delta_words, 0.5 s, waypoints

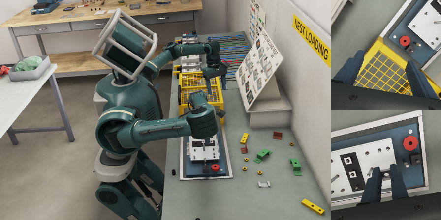R 91 856 1109, 14 99 -1, -4 0 -100, 15. L 172 773 1399, 7 98 -16, -92 0 -39, 70. Base. Camera 986, -6 52 85, 99 11 0

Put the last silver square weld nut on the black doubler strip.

R left 40 down 10 away 77 tipaway 0 close 15 L right 0 B500500500
